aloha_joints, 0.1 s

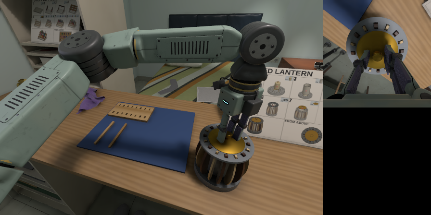R joints 8 112 89 85 69 93 -127, 565 -441 957, 0 0 -100, 55 -83 0, 34. Torso joints 617. Base. Camera 232 -313 1265, 81 16 -57, 17 -98 -2
[0.136, 1.947, 1.546, 1.476, 1.200, 1.628, -2.215, 0.28, 0.617, 0.000, 0.000, 0.000]

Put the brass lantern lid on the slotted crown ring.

[0.140, 1.971, 1.528, 1.452, 1.179, 1.656, -2.204, 0.28, 0.618, 0.000, 0.000, 0.000]
